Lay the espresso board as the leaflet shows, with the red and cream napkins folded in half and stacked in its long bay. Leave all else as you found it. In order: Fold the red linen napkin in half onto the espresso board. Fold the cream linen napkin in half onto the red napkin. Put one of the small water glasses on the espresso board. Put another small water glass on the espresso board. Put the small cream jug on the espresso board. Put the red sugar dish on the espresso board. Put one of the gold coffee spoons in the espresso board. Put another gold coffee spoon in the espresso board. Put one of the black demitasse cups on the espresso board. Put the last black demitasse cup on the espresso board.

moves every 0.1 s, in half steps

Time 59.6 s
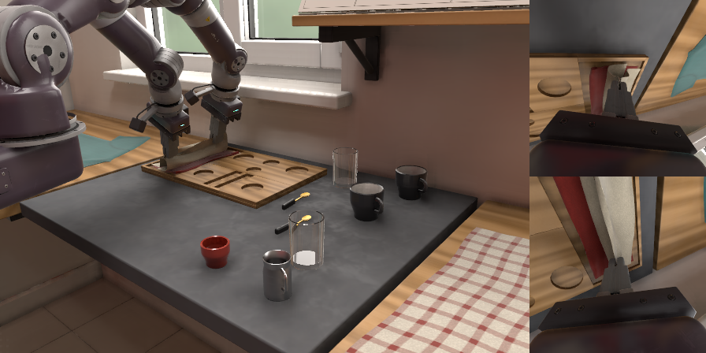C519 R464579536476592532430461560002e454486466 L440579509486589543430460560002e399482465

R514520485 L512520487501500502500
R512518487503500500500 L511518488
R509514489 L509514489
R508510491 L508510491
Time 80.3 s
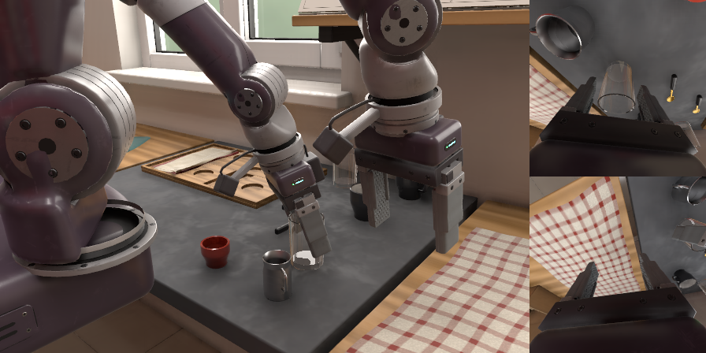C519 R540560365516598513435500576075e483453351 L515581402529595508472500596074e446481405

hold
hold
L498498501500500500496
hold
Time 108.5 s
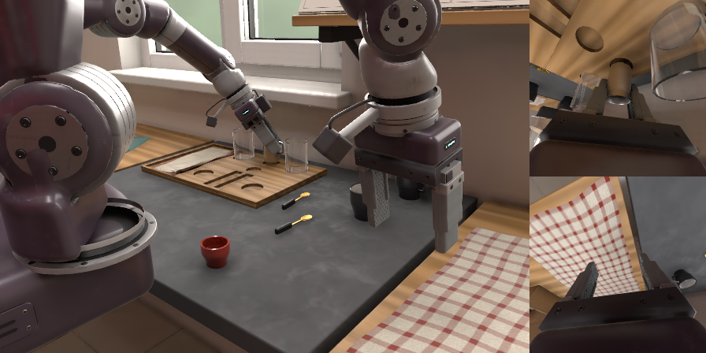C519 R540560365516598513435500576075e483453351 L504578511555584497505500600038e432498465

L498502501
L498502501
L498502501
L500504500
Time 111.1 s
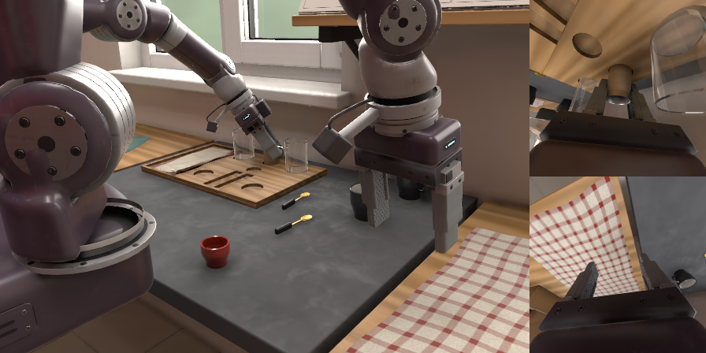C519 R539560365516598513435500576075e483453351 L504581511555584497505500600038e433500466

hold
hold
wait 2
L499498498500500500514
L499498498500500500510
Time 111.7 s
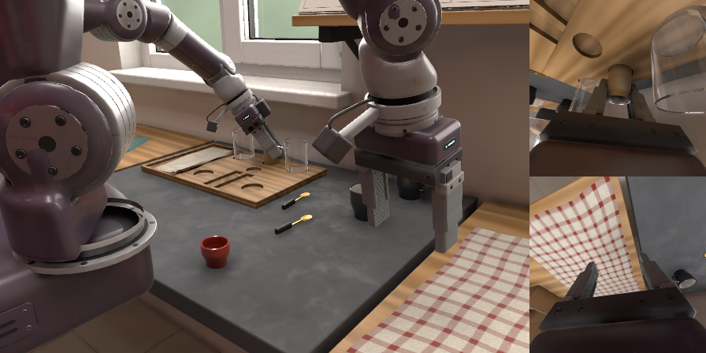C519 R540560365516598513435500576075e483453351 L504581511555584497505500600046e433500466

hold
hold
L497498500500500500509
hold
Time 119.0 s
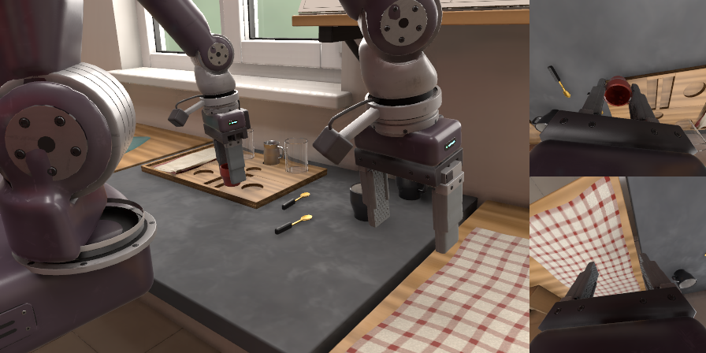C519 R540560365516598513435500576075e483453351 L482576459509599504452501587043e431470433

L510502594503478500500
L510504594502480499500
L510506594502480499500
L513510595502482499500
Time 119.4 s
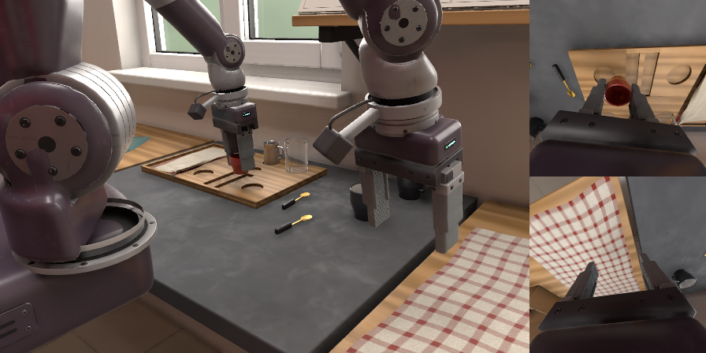C519 R540560365516598513435500576075e483453351 L485577476509599505441501580043e435476443

L515512593503484500500
L514516586503486500500
L513518573502490499500
L512518556502494499500
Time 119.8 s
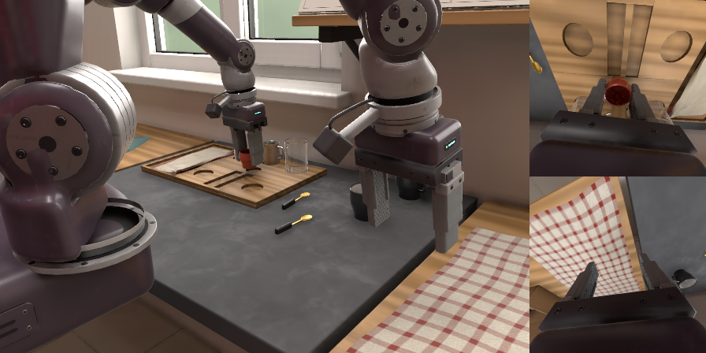C519 R540560365516598513435500576075e483453351 L488580494508600506433501574043e438486454

L507514536
L504510520
L501504507502498499500
hold
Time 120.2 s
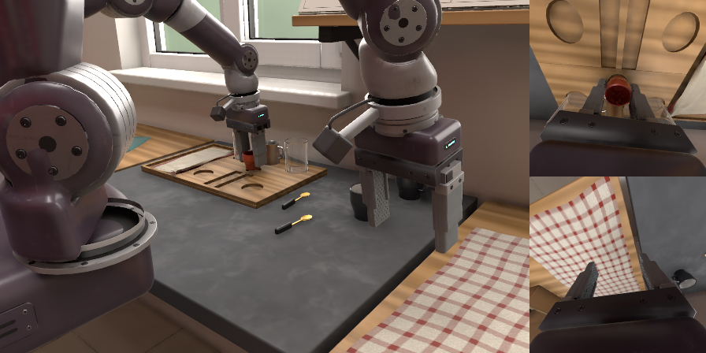C519 R540560365516598513435500576075e483453351 L490583500508599507432500573043e440490457

L499498498502500499500
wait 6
L499498498
L500500500
L500504500
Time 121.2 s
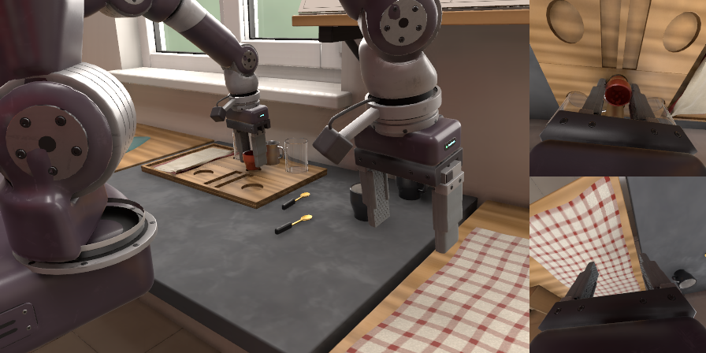C519 R540560365516598513435500576075e483453351 L490583500508599507432500573043e440490457

L500506500
L499506498
L499504498
L499504498
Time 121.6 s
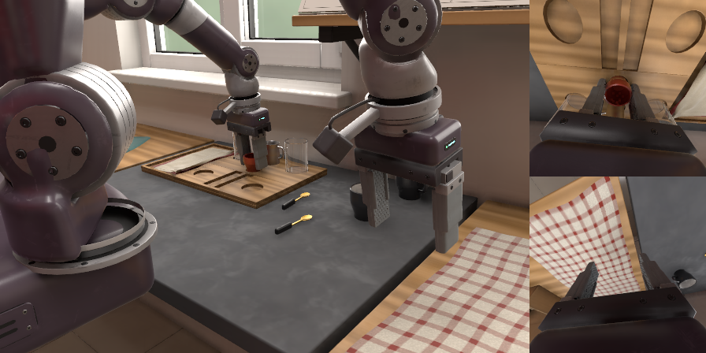C519 R540560365516598513435500576075e483453351 L490584500508599507432500573043e440491457

L498504501
L497504500
L497504500
hold
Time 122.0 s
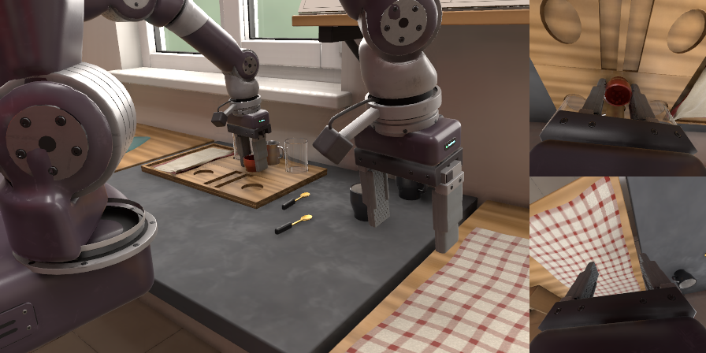C519 R540560365516598513435500576075e483453351 L490585500508599507432500573043e440492457

L497498500
hold
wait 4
L499498498500500500510
hold
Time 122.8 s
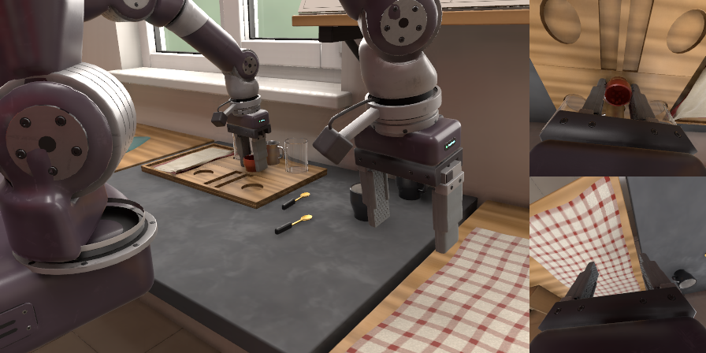C519 R540560365516598513435500576075e483453351 L490585500508599507432500573043e440492457

hold
hold
L497498500500500500509
hold
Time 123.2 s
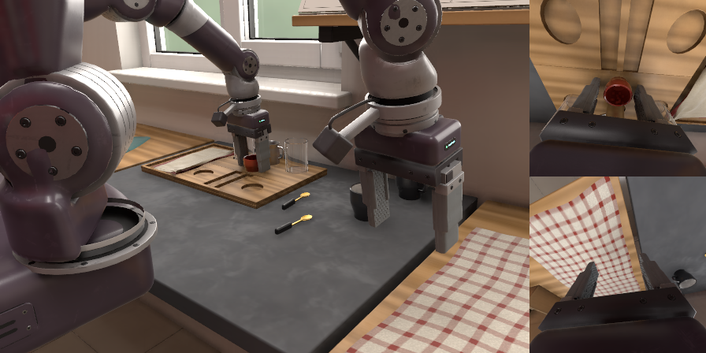C519 R540560365516598513435500576075e483453351 L490585500508599507432500573062e441492457

L497494500
L497480497
L494464490500500500497
L484452472497496503500
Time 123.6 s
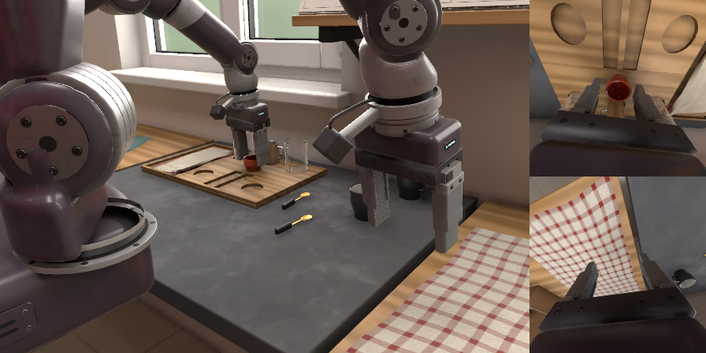C519 R540560365516598513435500576075e483453351 L489580498508599507431500573059e439489456

L477452452495492504497
L481470435495490507500
L494490426495488507497
L510504423494490505500
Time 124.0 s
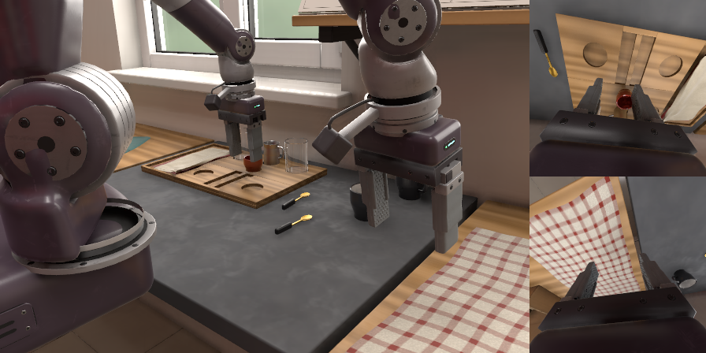C519 R539560365516598513435500576075e483453351 L487575484504600505426499567053e437480449

L523510422494492502497
L531512423497492503500
L535514425497494503497
L540516431496494501500
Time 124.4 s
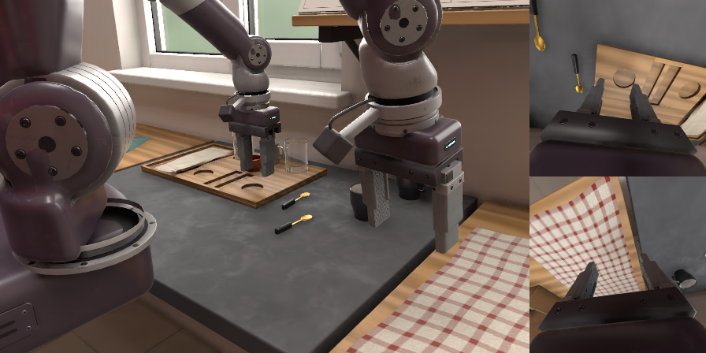C519 R540560365516598513435500576075e483453351 L494578468501600503423499563047e442481441

L544518438496494501497
L551520446496494501500
L554522453496494501497
L547528462
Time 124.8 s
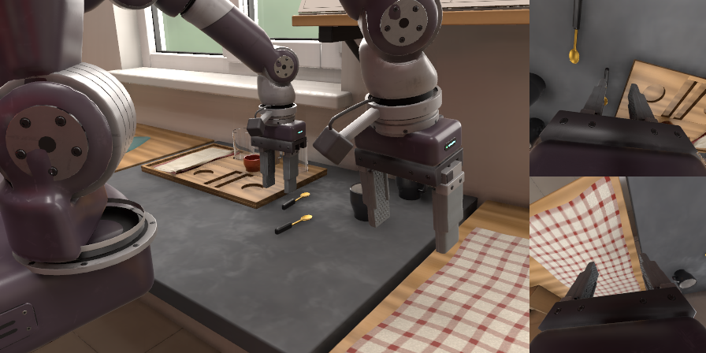C519 R540560365516598513435500576075e483453351 L504582458499600500420499560041e450487437

L533532474499498498497
L516528488
L507520496500500497497
L500510500
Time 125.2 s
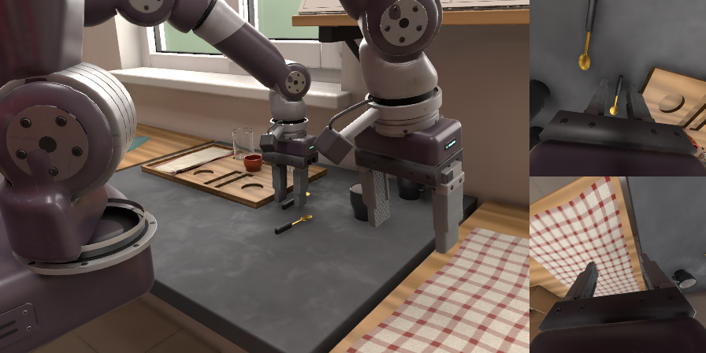C519 R540560365516598513435500576075e483453351 L509589454500600500419500559035e454493435

L498502501500500500497
hold
L497498500500500500497
hold
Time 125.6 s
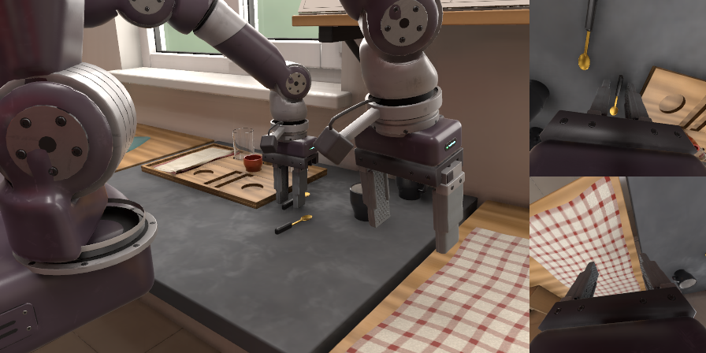C519 R540560365516598513435500576075e483453351 L509589454499600500419499559029e454494435

L497498500499500498497
hold
hold
L496500501
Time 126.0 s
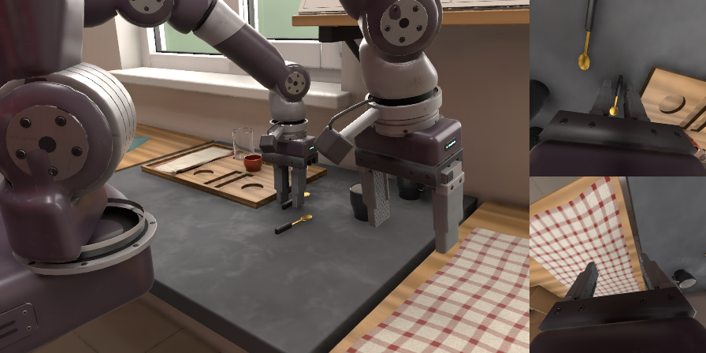C519 R540560365516598513435500576075e483453351 L509589454500600500419500559026e454494436

L494502502500500500496
hold
L498500501502500499496
hold
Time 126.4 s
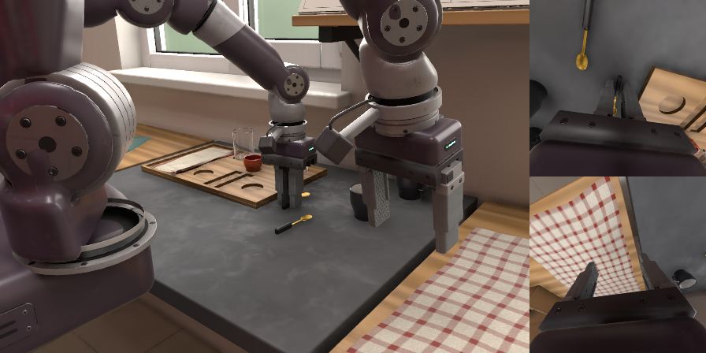C519 R540560365516598513435500576075e483453351 L509590455500600500419500559018e454494436

L497498500500500500496
hold
L497498500500500500496
hold
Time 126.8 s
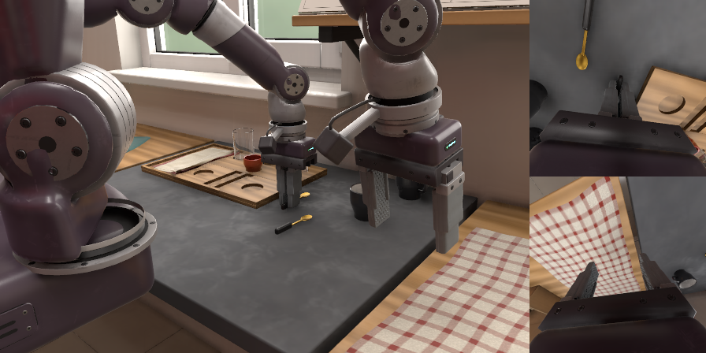C519 R540560365516598513435500576075e483453351 L509590455500600500419500559009e454494436

L499498498500500500497
hold
hold
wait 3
L494484500
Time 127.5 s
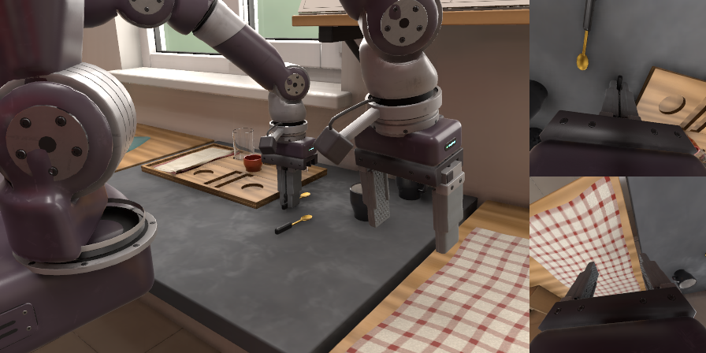C519 R540560365516598513435500576075e483453351 L509590454500600500419500559007e454494436

L489470502
L468464512
L446468523500502500500
L437478534500504500500
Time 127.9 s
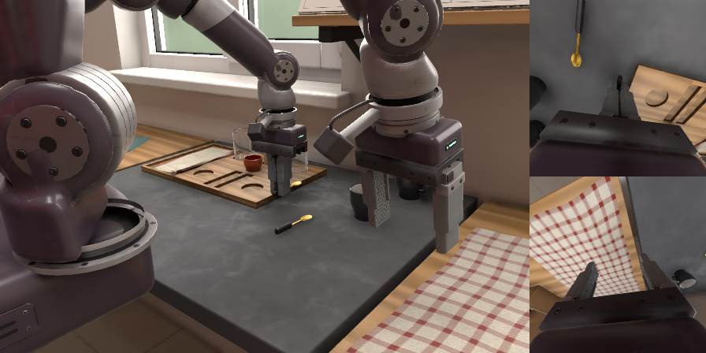C519 R540560365516598513435500576075e483453351 L503583457500600500420500560007e449486436

L436486542500504500500
L436494545500504500500
L434498546501506502500
L437498547501506502500
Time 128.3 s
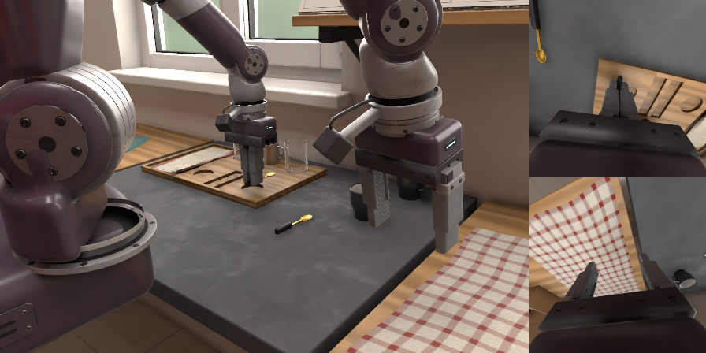C519 R540560365516598513435500576075e483453351 L491582465501600500422501562007e441480441

L438496548501504502500
L438496551500504503500
L440500550
L449508544500502500500
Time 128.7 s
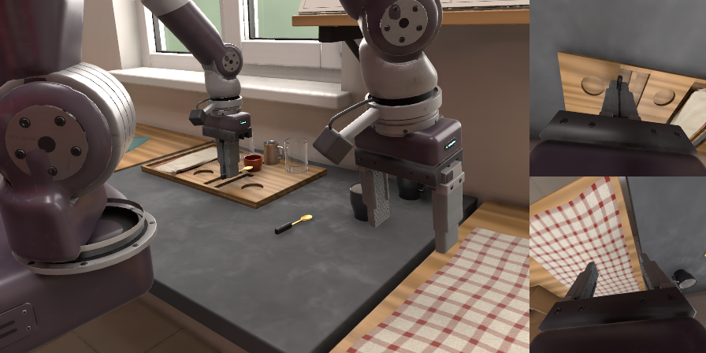C519 R540560365516598513435500576075e483453351 L478581476500600500424500565007e435478447

L460512537
L473512526
L482512516
L490506506
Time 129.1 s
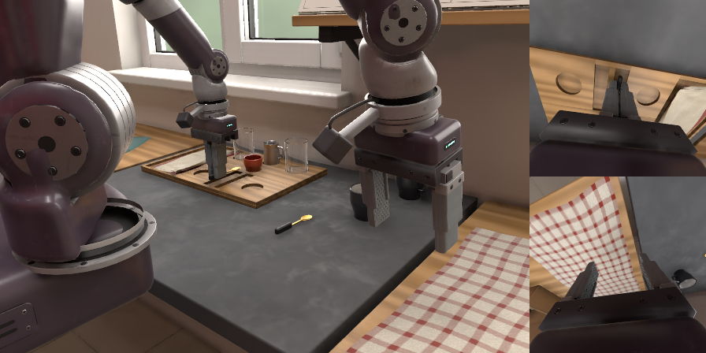C519 R540560365516598513435500576075e483453351 L471585483500600500424500565007e432479451

hold
hold
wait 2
L499500498
L500500500
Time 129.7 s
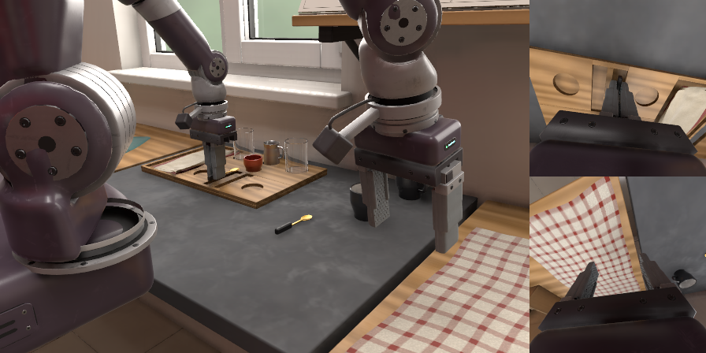C519 R540560365516598513435500576075e483453351 L470585483500600500424500565007e432479451

hold
hold
hold
L497502497
L497504497
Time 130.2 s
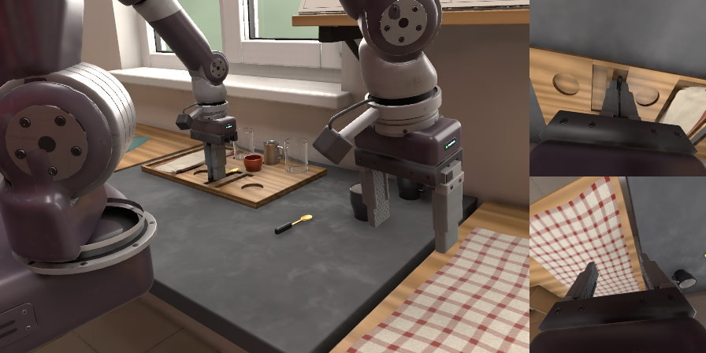C519 R540560365516598513435500576075e483453351 L470585483500600500424500565007e432480451

L497506497
L496504498
L496502498
L497500500500500500507
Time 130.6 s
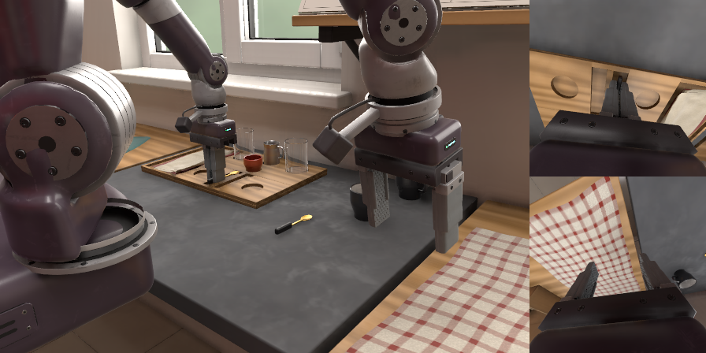C519 R540560365516598513435500576075e483453351 L470587483500600500424500565007e433480451

L499498498
hold
hold
L497498500500500500508
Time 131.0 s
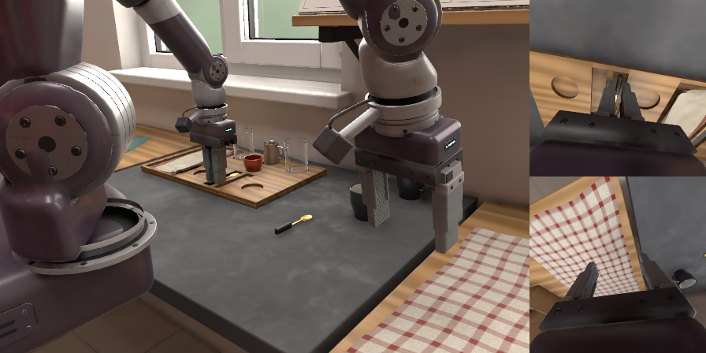C519 R540560365516598513435500576075e483453351 L470587483500600500424500565014e433480451

hold
hold
hold
L499482498
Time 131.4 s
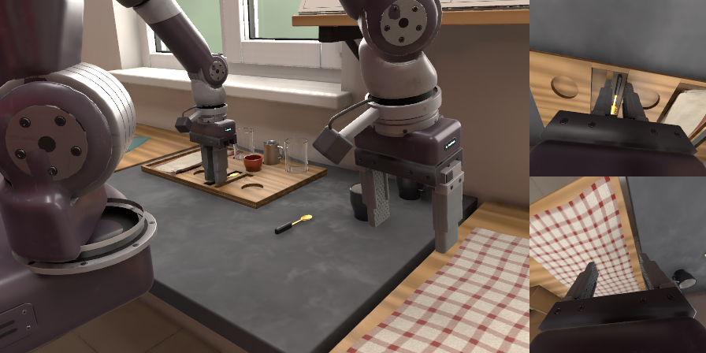C519 R540560365516598513435500576075e483453351 L470586483500600500424500565022e433480451

L502466493
L517466464500500500505
L534478439500502500500
L545488427500502500497
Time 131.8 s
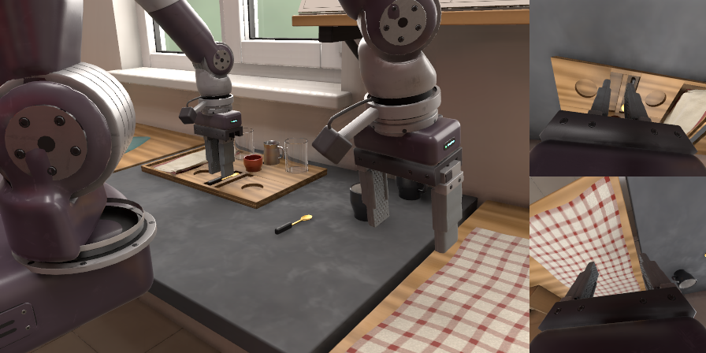C519 R539560365516598513435500576075e483453351 L475580474500600500425500566027e433476446

L548496424500502500500
L551500424
L552500426499504498500
L551502427
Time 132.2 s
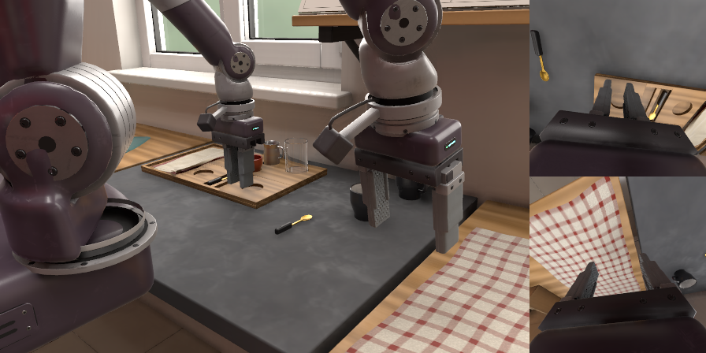C519 R540560365516598513435500576075e483453351 L485580460500600501426499567025e439476437

L548504427499504498500
L548506427499504498500
L548508427499504498500
L549512426499504498500
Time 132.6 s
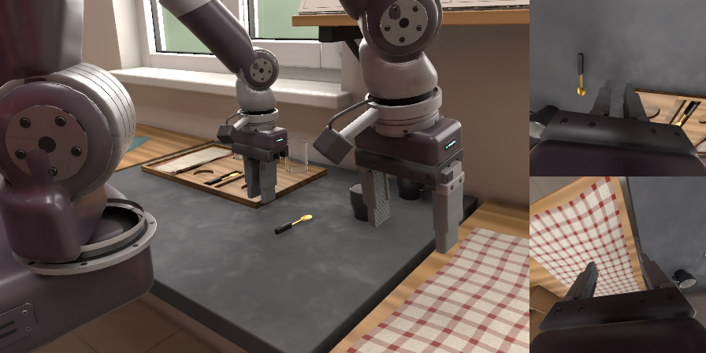C519 R540560365516598513435500576075e483453351 L497582442500600501428499569025e445479429

L547514425499504498500
L539520435
L531526450499502498500
L519526470
